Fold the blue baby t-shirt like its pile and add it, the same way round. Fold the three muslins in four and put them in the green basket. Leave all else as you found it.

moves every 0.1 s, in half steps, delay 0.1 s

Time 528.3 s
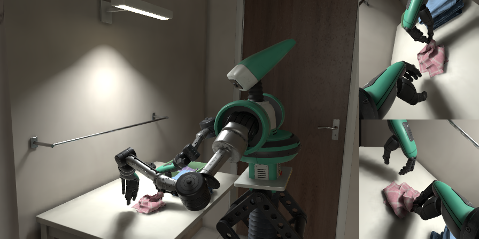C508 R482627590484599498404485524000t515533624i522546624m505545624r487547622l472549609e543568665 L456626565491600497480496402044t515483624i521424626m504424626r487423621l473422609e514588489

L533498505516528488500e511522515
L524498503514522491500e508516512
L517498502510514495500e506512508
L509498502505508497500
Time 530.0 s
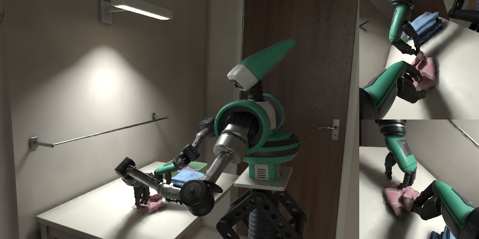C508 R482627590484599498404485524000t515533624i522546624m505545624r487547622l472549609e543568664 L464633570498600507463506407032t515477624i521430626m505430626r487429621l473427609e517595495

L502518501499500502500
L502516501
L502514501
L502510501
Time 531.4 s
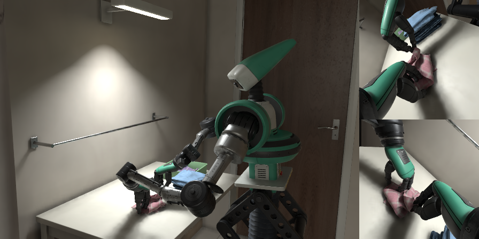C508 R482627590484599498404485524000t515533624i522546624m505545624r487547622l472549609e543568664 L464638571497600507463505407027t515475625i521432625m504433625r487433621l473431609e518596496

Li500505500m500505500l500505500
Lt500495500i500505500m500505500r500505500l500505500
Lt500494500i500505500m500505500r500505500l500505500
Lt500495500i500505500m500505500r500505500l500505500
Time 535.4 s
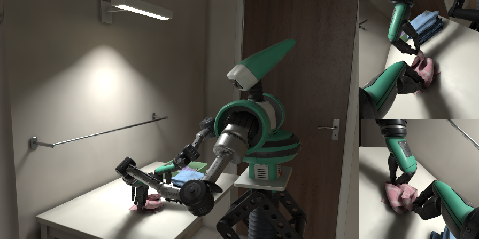C508 R482627590484599498404485524000t515533624i522546624m505545624r487547622l472549609e543568664 L463631570497600507464505407000t516462626i522448626m503450627r487453622l473451609e517594494

L495476493503492500500
L495476490503492500500
L495478490501492498500
L495478493501492498500
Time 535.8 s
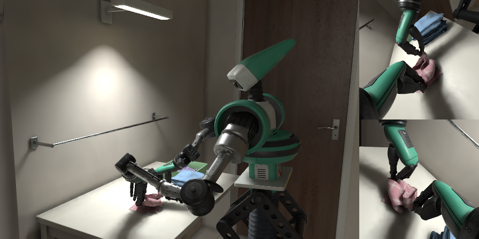C508 R482627590484599498404485524000t515533624i522546624m505545624r487547622l472549609e543568665 L463627569497600508468507405000t516462626i522448626m503450627r487453622l473451609e517593492

L495482496501494498500
L495486496503494500500
L497490497
hold
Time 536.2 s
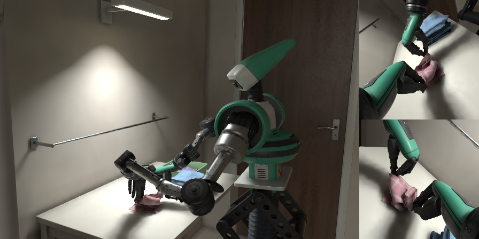C508 R482627590484599498404485524000t515533624i522546624m505545624r487547622l472549609e543568665 L462623568497600509473508404000t515462626i522448626m503450627r487453622l473451609e517593491

hold
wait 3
R499494502 L498494496498496499500
R497488503500502500500 L495490493498492499500
R498484506 L494486492500488500500
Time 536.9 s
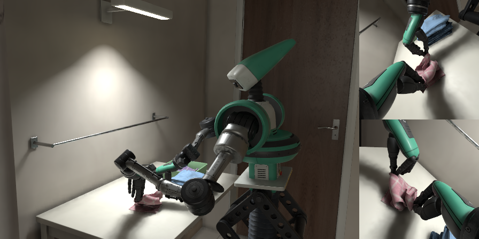C508 R482626590484599498404485524000t515533624i522546624m505545624r487547622l472549609e543568665 L461622567498600509475508404000t515462626i522448626m503450627r487453622l473451609e518592491

R498484506500504500500 L492484491501486498500
R495480506 L491480489500484497500
R492478506500504500500e496484502 L491478489500484497500
R492476509 L489478491501482498500
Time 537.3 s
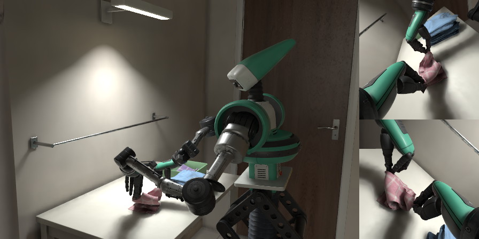C508 R481622592484599499405485526000t515533624i522546624m505545624r487547622l472549609e542567665 L460619565498600509485508401000t515461626i522448626m503450627r487453622l473451609e518591489

R493476508500504500500 L488478489501482498500
R493474508500504500500 L486476488500480497500
R491472508500504500500 L486472488500478497500
R488470511500504500500 L485472490501478498500
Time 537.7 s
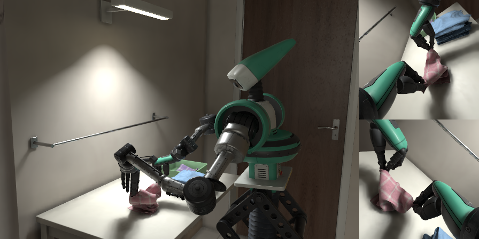C508 R479617593484599499405485529000t515533624i522546624m505545624r487547622l472549609e542564666 L457614563499600509499509400000t515461626i522448626m503450627r487453622l473451609e519590487

R488470511500506500500 L484472491501478498500
R488468511 L484468491500476500500
R488468511502504501500 L484468491500474500500
R487466512500506500500 L482468493503474500500
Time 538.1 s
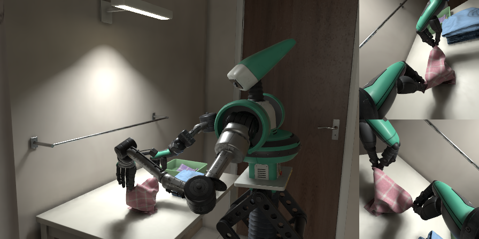C508 R476611596484599500406485532000t515533624i522546624m505545624r487547622l472549609e542562666 L454608561498600509516509402000t515461626i522448626m503450627r487453622l473451609e519589485

R485466511500506500500e494478500 L481468494503474500500
R482466511500506500500 L480468496503474500500
R482466511 L480468496503474500500
R482466511500504500500 L479466497503474500500
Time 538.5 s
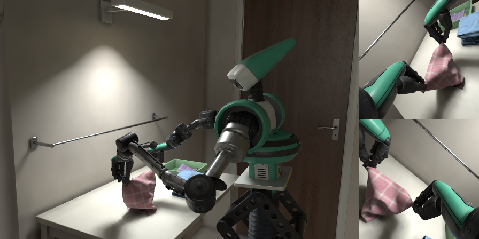C508 R473603598484599501408485536000t515533624i522546624m505545624r487547622l472549609e541557667 L449601560497599511536512408000t515461626i522448626m503450627r487453622l473451609e519587484

R481464513500506500500 L476466497502472501500
R478466513 L476466497503472503500
R478466513500504500500 L476468500504474501500
R478466513500506500500 L475466502504476501500
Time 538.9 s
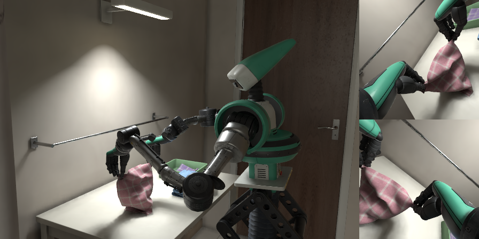C508 R468596601484599501409485539000t515533624i522546624m505545624r487547622l472549609e540554666 L444594559494599512554514417000t515461626i522448626m503450627r487453622l473451609e516586485

R480464511 L475466502503476500500
R478464513500504500500 L476466503502474501500
R480464514500504500500e494478495 L478466504502476501500
R481464513500504500500e495476496 L479464506502478501500
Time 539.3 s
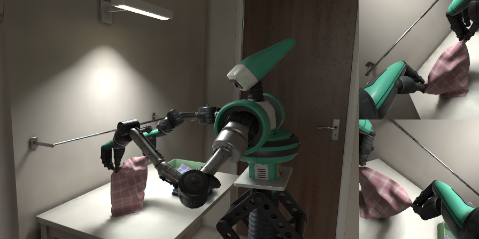C508 R464589604485599502410485542000t515533624i522546624m505545624r487547622l472549609e539551665 L438587560492599513568515428000t515461626i522448626m503450627r487453622l473451609e513584487

R480464511502504501500 L479466506501478498500
R480464511502504501500 L479466506501478498500
R480466511500504500500 L482468505500480500500
R482468511 L482468505502482501500
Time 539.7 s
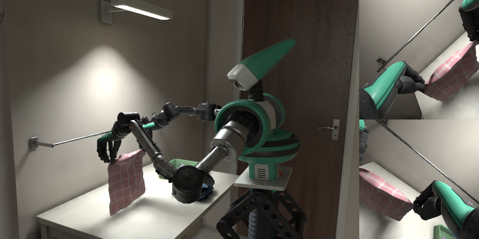C508 R460582606484599502412485544000t515533624i522546624m505545624r487547622l472549609e538548664 L435581561491599513577515438000t515461626i522448626m503450627r487453622l473451609e509582489

R482468511500502500500 L482468505502484501500
R484468510 L483470507500484500500
R485472508500504500500 L483472507500486500500
R486476507 L486476507501488498500
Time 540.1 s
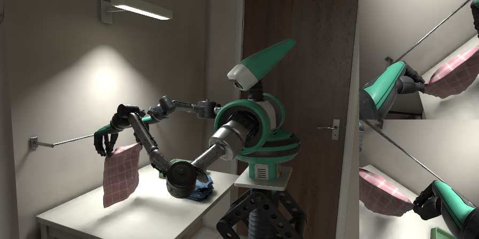C508 R456576608485599503412485545000t515533624i522546624m505545624r487547622l472549609e537545663 L431574562489599512584515448000t515461626i522448626m503450627r487453622l473451609e504579492

R489478506 L490480505501490498500
R493486505 L495486503500492500500
hold
L500498500
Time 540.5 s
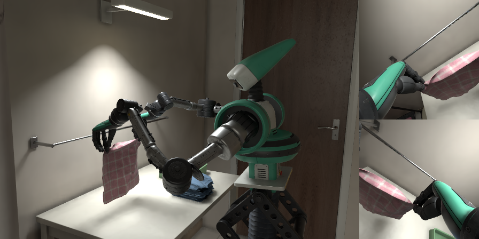C508 R454572609485599503413485546000t515533624i522546624m505545624r487547622l472549609e537543662 L429571563489599511587515453000t515461626i522448626m503450627r487453622l473451609e501577496

hold
hold
hold
hold
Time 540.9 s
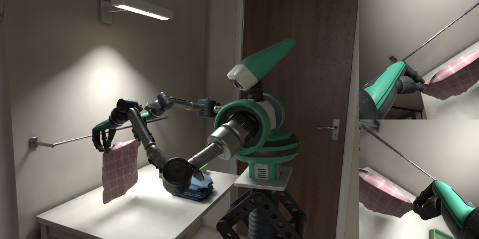C508 R454572609485599503413485546000t515533624i522546624m505545624r487547622l472549609e537543662 L429571563489599511587515453000t515461626i522448626m503450627r487453622l473451609e501577496

hold
hold
hold
hold
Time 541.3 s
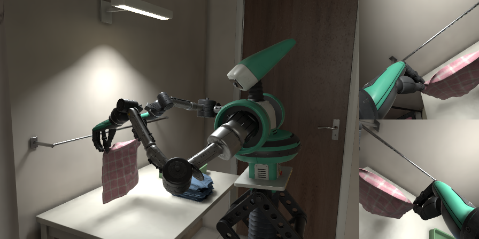C508 R454572609485599503413485546000t515533624i522546624m505545624r487547622l472549609e537543662 L429571563489599511587515453000t515461626i522448626m503450627r487453622l473451609e501577496

hold
hold
hold
hold
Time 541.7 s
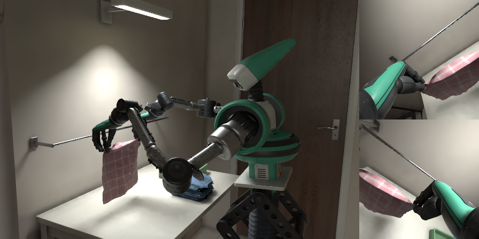C508 R454572609485599503413485547000t515533624i522546624m505545624r487547622l472549609e537543662 L429571563489599511587515453000t515461626i522448626m503450627r487453622l473451609e501577496

hold
hold
hold
hold
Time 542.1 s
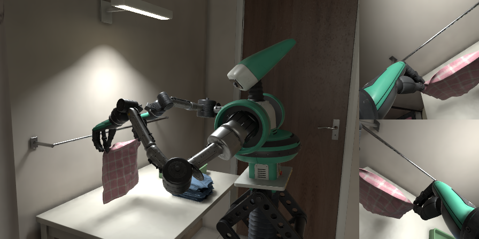C508 R454572609485599503413485547000t515533624i522546624m505545624r487547622l472549609e537543662 L429571563489599511587515453000t515461626i522448626m503450627r487453622l473451609e501577496

hold
hold
hold
hold
hold
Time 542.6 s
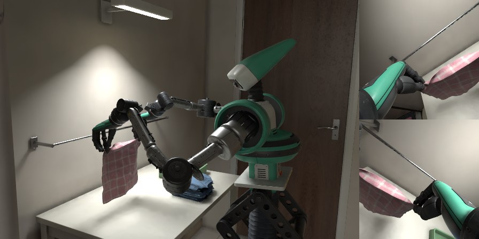C508 R454572609485599503413485547000t515533624i522546624m505545624r487547622l472549609e537543662 L429571563489599511587515453000t515461626i522448626m503450627r487453622l473451609e501577496

hold
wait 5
R500508500 L501510498
R501518498 L503520500
R504526498 L504526498
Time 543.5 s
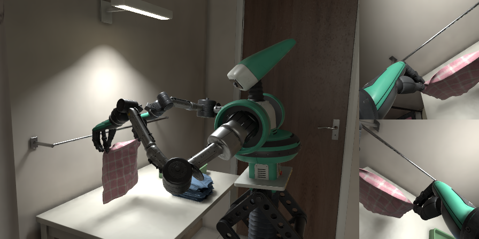C508 R454573609485599503413485546000t515533624i522546624m505545624r487547622l472549609e537543662 L429571563489599511587515453000t515461626i522448626m503450627r487453622l473451609e501578495

R507528498500500503500e503508508 L505526497
R508530497 L508530494502500501500
R510530495 L511532494
R512530492 L512530492
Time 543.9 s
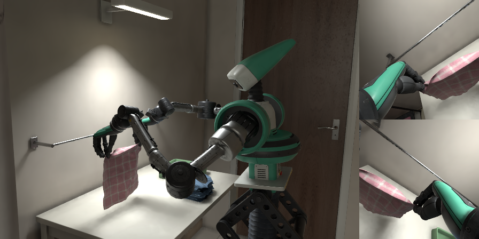C508 R455580609483599503413484547000t515533624i522546624m505545624r487547622l472549609e537546663 L430578562489599512587516453000t515461626i522448626m503450627r487453622l473451609e505581492

R515532492 L515530492499500502500
R519530490502500501500 L519530490
R523530488 L525530487
R529530485 L530528484502500501500
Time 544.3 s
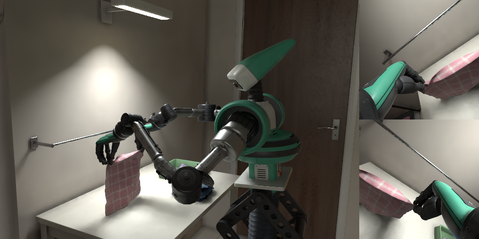C508 R459586607483598503413483546000t515533624i522546624m505545624r487547622l472549609e538550664 L434585560488599512587516453000t515461626i522448626m503450627r487453622l473451609e511583488

R534528482 L536530481
R541528480502500501500e502510501 L538530480
R542528479e502510501 L541528477500500500500
R540530479e501512498 L541528477
